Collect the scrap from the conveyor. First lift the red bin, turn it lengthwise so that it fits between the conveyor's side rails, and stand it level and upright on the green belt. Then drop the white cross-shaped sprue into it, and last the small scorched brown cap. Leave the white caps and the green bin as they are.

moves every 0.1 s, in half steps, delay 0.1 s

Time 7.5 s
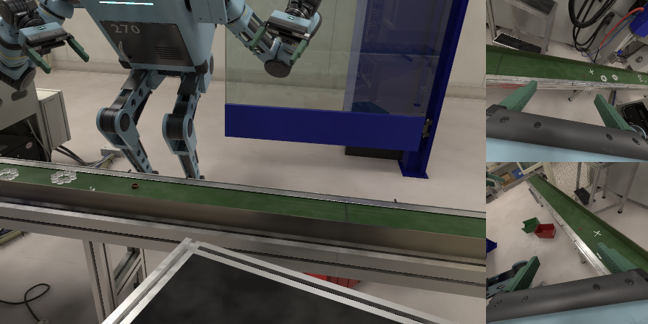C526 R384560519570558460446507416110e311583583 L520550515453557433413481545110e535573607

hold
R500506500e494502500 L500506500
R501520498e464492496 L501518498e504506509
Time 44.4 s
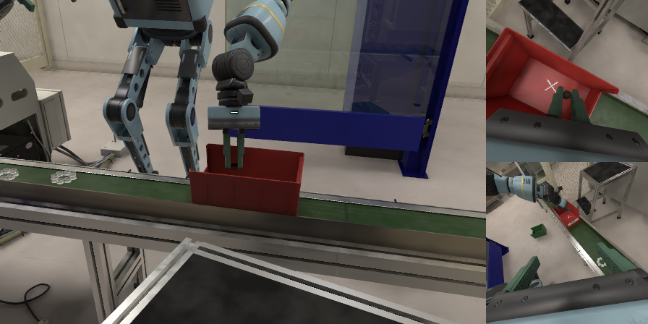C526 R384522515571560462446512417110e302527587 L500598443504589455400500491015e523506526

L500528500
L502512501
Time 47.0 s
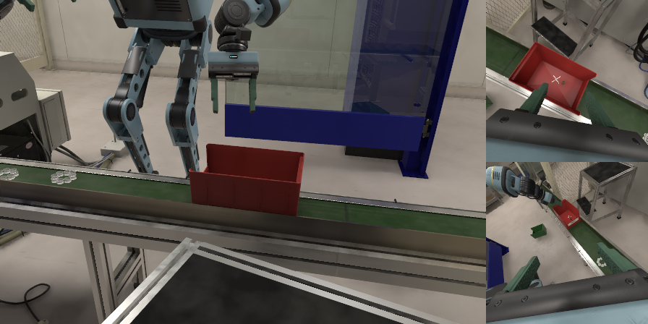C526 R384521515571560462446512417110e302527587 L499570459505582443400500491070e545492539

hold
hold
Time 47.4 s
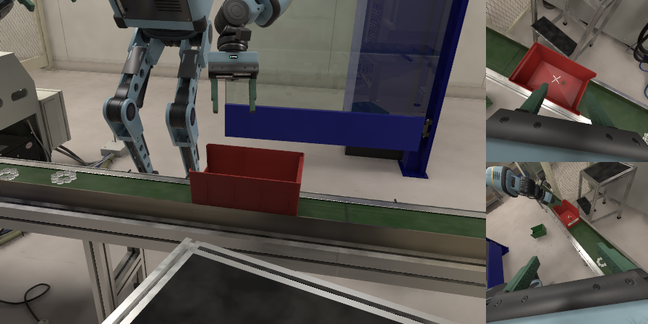C526 R384521515571560462446512417110e302527587 L499570459505582443400500491070e545492539

done
